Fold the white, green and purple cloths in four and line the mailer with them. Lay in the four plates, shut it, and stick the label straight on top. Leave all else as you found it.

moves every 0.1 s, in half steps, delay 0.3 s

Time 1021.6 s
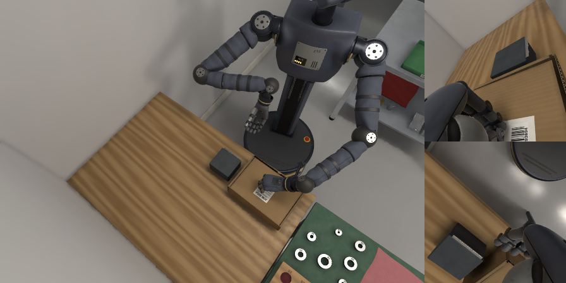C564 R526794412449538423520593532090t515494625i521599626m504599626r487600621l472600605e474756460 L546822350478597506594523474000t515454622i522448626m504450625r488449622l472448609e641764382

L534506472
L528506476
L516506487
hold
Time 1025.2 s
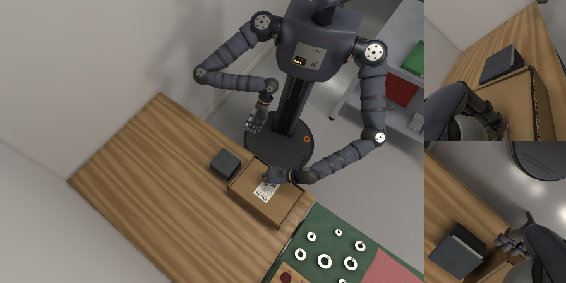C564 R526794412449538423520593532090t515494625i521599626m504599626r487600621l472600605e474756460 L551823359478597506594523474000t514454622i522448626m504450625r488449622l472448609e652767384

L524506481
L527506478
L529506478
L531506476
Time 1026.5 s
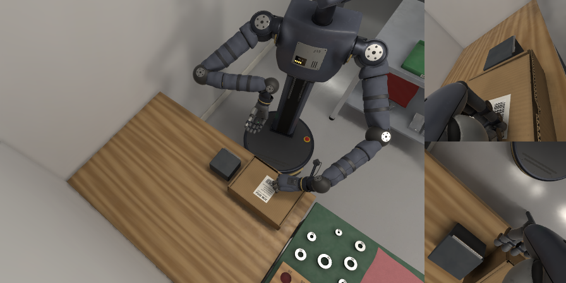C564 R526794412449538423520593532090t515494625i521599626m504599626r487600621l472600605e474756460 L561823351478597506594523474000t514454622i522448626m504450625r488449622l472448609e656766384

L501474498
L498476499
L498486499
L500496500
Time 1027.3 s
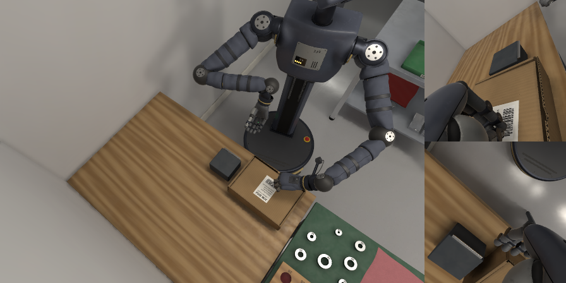C564 R526794411449538423520593532090t515494625i521599626m504599626r487600621l472600605e474756460 L562816351479597506594522474000t514455622i522448626m504450625r488449622l472448609e658764383

L510484501500492500500t501503501i500497501m499491502r499488503l497489502
L520470501502486501500t500530505i502472503m499471504r499470503l496472502
L527456502500482503500t501546503i499455500m499454501r499460501l499461497
L534452503500478503500t500544500i499466499m501464499r501471499
L537452505500476506500i498479496m501481497l501482495e566472509
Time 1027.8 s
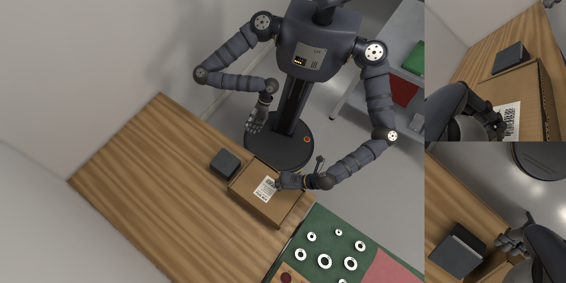C564 R526794411449538423520593532090t515494625i521599626m504599626r487600621l472600605e474756460 L564812351478597505595523480008t515462625i522440628m503439627r487435625l469435612e662762383

L540456508500476506500m501492498r501490497l502490496
L542460509500476506500
L542464512500474506500i500498500l502498499
L542466515499474507500
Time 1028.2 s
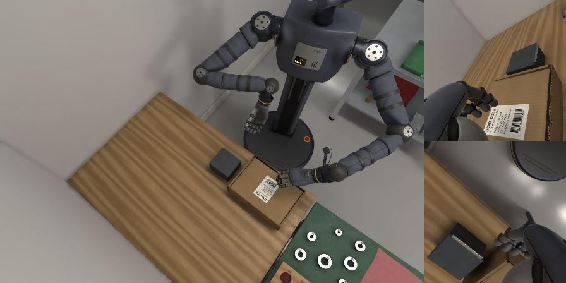C564 R526794412449538423520593532090t515494625i521599626m504599626r487600621l472600605e474756460 L572802351474597501597526496088t515505625i521403626m504403626r487405623l470402606e676757385

L545468517501474508500
L547470516501474508500
L548472514498474509500
L547476516496476507500
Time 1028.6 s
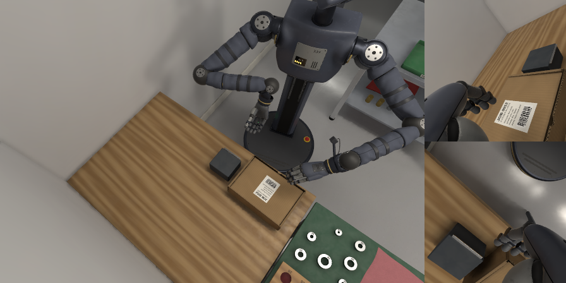C564 R526794411449538423520593532090t515494625i521599626m504599626r487600621l472600605e474756460 L581795354470595495594531515091t515506625i521400625m504400625r488400621l472400605e691751391

L537482513499482504500
L524490509500488503500
hold
L502500501
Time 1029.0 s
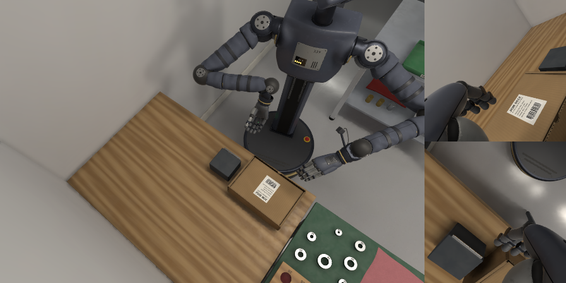C564 R526794412449538423520593532090t515494625i521599626m504599626r487600621l472600605e474756460 L591789357466593488588536531091t515506625i521400625m504400625r488400621l472400605e702746398

hold
hold
hold
hold
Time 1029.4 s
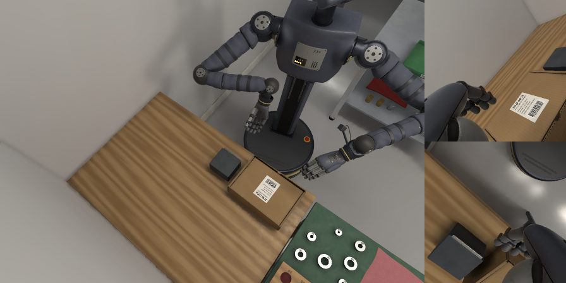C564 R526794411449538423520593532090t515494625i521599626m504599626r487600621l472600605e474756460 L592789357466593487587536533091t515506625i521400625m504400625r488400621l472400605e703745400

hold
hold
hold
hold
hold
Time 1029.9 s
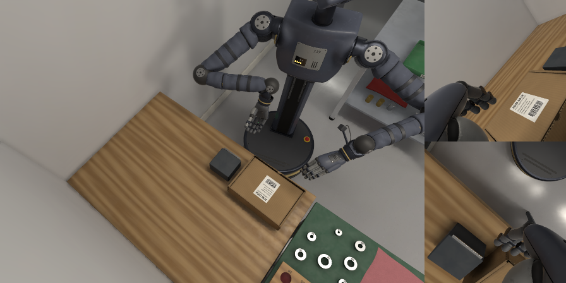C564 R526794411449538423520593532090t515494625i521599626m504599626r487600621l472600605e474756460 L592789357466593487587536533091t515506625i521400625m504400625r488400621l472400605e703745400

hold
hold
hold
hold
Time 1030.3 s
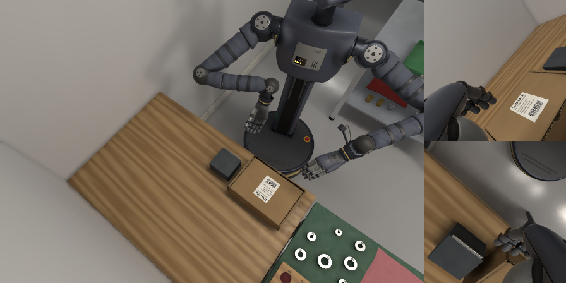C564 R526794411449538423520593532090t515494625i521599626m504599626r487600621l472600605e474756460 L592789357466593487587536533091t515506625i521400625m504400625r488400621l472400605e703745400

hold
hold
hold
hold
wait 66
done
